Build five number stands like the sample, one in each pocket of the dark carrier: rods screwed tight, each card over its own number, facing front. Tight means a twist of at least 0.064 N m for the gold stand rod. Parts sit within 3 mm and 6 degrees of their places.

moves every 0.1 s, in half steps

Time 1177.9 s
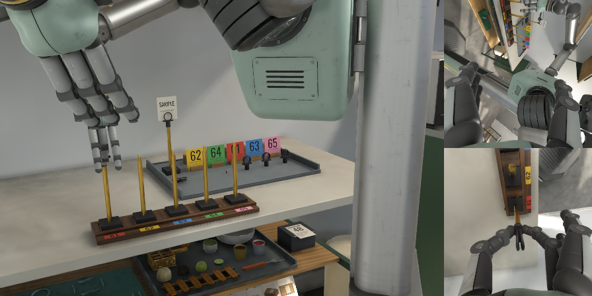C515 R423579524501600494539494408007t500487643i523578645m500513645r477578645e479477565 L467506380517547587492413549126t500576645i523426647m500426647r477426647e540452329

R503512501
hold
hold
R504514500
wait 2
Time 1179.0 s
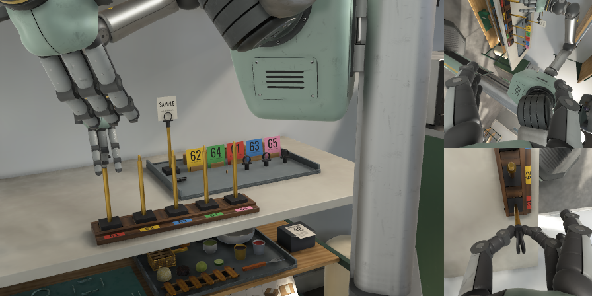C515 R423581524501600494539494408005t500489643i523578645m500512645r477578645e478478565 L467506380517547587492413549126t500576645i523426647m500426647r477426647e540452329

R503504501t500524486m500461473r500499500
R503502501t500519491i500499500m500467481
R503500503t500514494m500474486r500499500
R505498502t500512495m500478489
Rt500510496m500481491
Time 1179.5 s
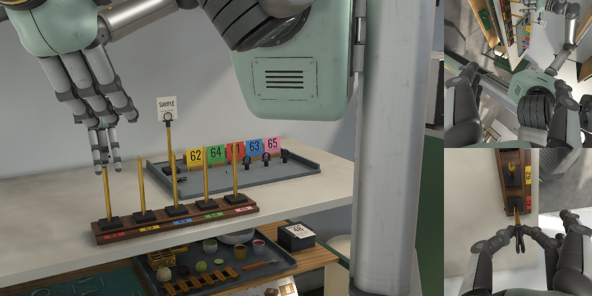C515 R423580524501600494539494408006t500488644i523577645m500512645r477577645e478478565 L467506381517547587492413549126t500576645i523426647m500426647r477426647e540452329

R503498503t500509496m500483492
R503496503t500508497m500484493
Rt500506498m500489496
Rt500506498
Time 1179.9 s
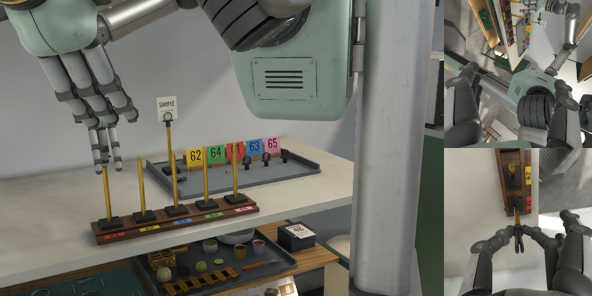C515 R423580524501600494539494408007t500487644i523577645m500512646r477577645e479478565 L467506381517547587492413549126t500576645i523426647m500426647r477426647e540452329

hold
Ri500501500
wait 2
R504498500
R504496500
hold
